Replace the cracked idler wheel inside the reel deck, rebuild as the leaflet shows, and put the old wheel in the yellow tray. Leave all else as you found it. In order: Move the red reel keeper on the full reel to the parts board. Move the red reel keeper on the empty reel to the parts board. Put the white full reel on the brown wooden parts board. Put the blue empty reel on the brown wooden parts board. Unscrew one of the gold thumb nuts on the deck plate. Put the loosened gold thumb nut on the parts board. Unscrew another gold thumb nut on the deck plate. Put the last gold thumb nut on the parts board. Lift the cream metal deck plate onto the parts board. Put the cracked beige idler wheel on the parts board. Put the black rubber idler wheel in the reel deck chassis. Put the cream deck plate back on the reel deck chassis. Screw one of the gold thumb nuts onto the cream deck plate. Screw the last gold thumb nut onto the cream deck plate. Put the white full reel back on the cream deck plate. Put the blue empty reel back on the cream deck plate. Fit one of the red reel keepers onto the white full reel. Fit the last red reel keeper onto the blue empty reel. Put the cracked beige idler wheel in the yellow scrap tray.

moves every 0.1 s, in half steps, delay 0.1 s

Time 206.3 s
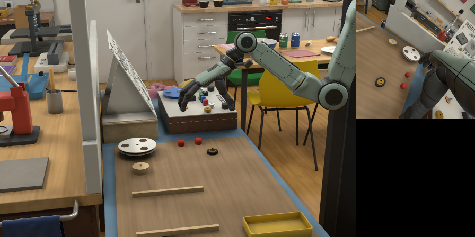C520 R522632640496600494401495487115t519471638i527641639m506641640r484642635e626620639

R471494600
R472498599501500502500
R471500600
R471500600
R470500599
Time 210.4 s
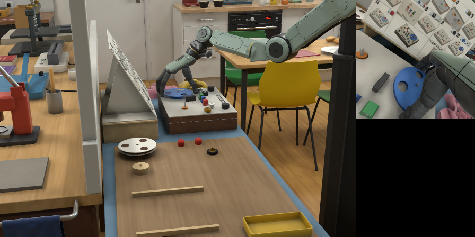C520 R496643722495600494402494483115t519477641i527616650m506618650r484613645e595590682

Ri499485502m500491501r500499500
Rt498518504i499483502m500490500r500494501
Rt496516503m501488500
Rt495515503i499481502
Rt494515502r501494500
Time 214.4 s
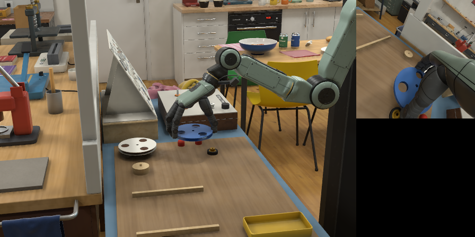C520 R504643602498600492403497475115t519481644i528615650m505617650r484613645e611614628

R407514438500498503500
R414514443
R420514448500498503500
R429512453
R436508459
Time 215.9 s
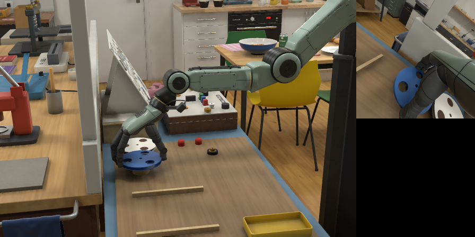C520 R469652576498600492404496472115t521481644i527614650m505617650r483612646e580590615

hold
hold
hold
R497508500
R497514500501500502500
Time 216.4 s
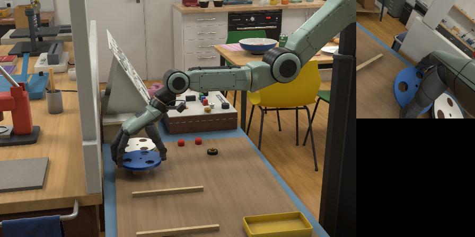C520 R468653577498600492404496472115t520481644i527614651m506617650r483612646e580590615

R499514498
R502514499t501510502i499487501m501493500r501497500
R500508500t498503501i500496501m500497500r500499500
Rt499500500i500501500m500501500r500501500
Rt499500499
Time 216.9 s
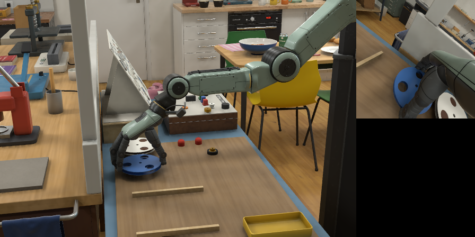C520 R468656577497600493404495472115t521479643i527616651m505617650r483613646e580590615

Rt500500499m500501500r500501500
Rt500500499i500501500m500501500r500501500
Rt499498499i500503500m500503500r500503500
Rt506493496i500510498m500509499r500509500
Rt498489495i500516494m500515495r500516497
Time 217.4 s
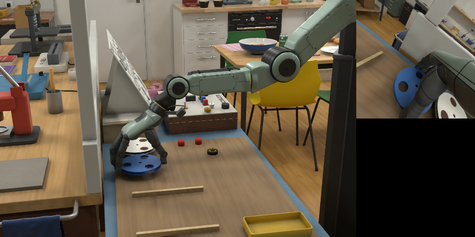C520 R468656577497600493404495472115t522475641i527621650m505622650r483618646e580590615

Rt498488493i500518490m500518491r500520492
Rt497492493i500515490m500514491r501513493
Rt500497497i500509494r501511493
Rr500507496
Rt502501501r500505497
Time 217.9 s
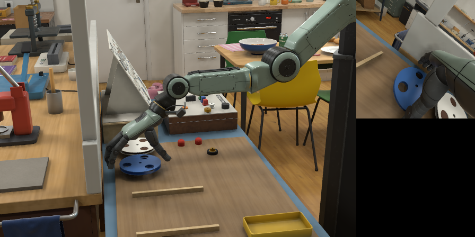C520 R468656577497600493404495472115t519464634i527641639m505641640r484640636e580590615

Rt500502502
Rt500503502
Rt500503502
Rt500503501
Rt500503501
hold
R502500499
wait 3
R500476500t500496498i500503497m500503497r500503497
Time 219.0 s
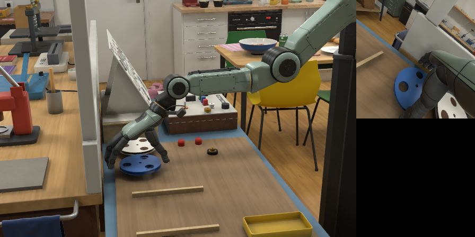C520 R468656576497600493404495472115t520471638i527642639m505642640r484642635e580590615

R500452500
R500446500m500503498r500503498
R502454499t500498499
R500474500
R500492500
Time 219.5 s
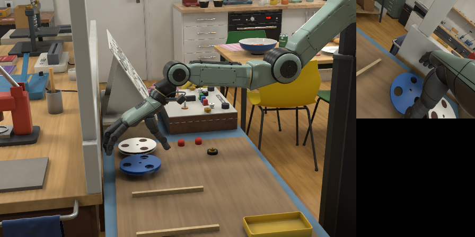C520 R468644576497600493404495472115t519467636i528645636m505645637r484646632e581591615

hold
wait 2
Rt501502502i500498503m500499501r500498501
Rt501507506i501492508m501494505r499472507
Rt502513509i503486510m502488509r500426494
Rt500517509i503484509m503484510r502414464
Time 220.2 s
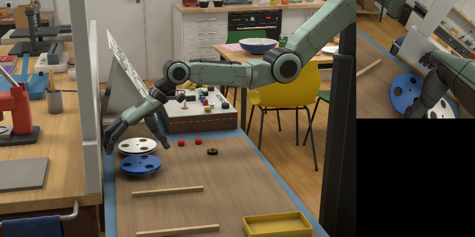C520 R468644576497600493404495472115t520471640i528640641m506641640r483626638e581591615

Rt501513506i502488506m502487508r503440446
Rt499508503m501492504r503477460
hold
Rr501499492
R502500503t500502501i500496501m500498500r500500494
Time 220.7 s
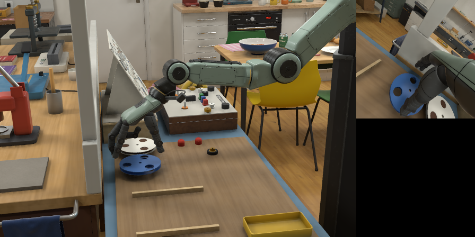C520 R468644576497600493404495472115t520487648i531626649m508626650r487548585e581591615

R516496518500510500500t500505501i500493501m500495500r500500496
R532492536502520499500t500508501i500490500m500492500
R547490552502526499500t500510501i500490500m500490500
R557488562500532497500t500509500i500490499m500489500
R561490567500534497500t500506500i500491500m500489500
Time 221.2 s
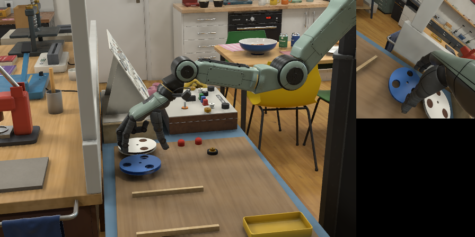C520 R476642585497600493401496488098t520496649i531612650m508616650r487548580e592601619

R562490568502536496500t500504498i500490500m500489500
R563490570502536496500t500504498i500490500m500490500
R562488568502536496500t500507500i500489500m500490500
R562488568502536496500t500509500i500489500m500489500
R563488570502538496500t500510500i500489500m500489500
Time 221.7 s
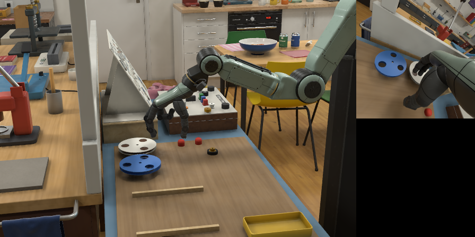C520 R493639605496600495403497522071t520507649i531595650m508598650r487548580e607612623

R562490568504538495500t500511500i500489500m500489500
R558490566504536495500t500511500i500495500m500490500
R551488564502536496500t500511500i500496500m500495500
R545488566502536496500t500511500m500496500
R543488576502534496500t500501500i500498500
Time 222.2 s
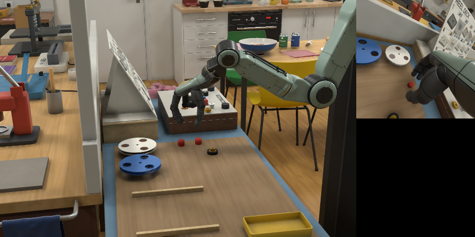C520 R509636623496600497416499555041t520524649i531583650m508584650r487548580e615616627

R541488590502534496500t500508498i499494499m500493498r500500498
R535488592502536496500t500501500i500499500m500499500r499500500
R531490590502538496500t500502500i500499500r500500501
R528492589502538496500t501510498i500496499m500497499r500500499
R528494589502536496500t500501500i500502500m500502500r500500501
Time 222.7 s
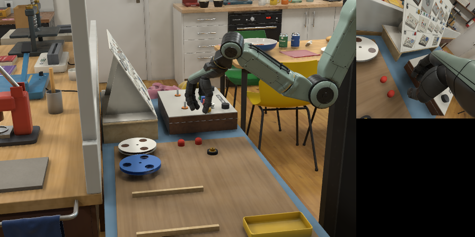C520 R519633647498600498439500580032t520529648i530580650m508581650r486548580e617617632

R529496591503536498500
R528498587503534498500r500500501
R520510563502526496500
R509520536503516498500
R503516513
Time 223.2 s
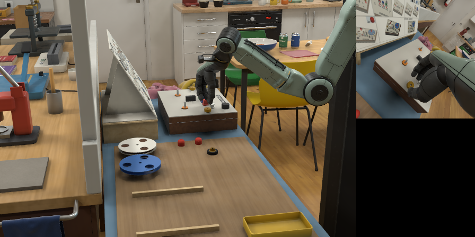C520 R525634668500600499465501594033t520530648i530582650m508582649r486548580e616617637

hold
hold
R501516502
R501530502t500501500m500499500
R500534500t500504500i500496500m500496500
